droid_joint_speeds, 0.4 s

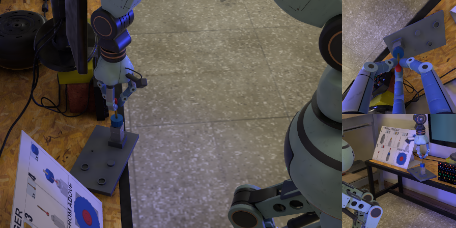R joints 12 47 98 6 23 -51, 473 -107 155, 3 0 -100, 83 56 2, 6, tips 0 -11 146, 8 5 145, -10 6 146. Torso joints 192. Camera 87 908 1102, 17 -72 -67, -97 -25 2

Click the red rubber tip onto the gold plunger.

[0.00, 0.00, 0.00, 0.00, 0.00, 0.00, 1.00, 0.000, 0.000, 0.000, 0.003, 0.004, 0.001, 0.000, 0.000, 0.000, 0.000]
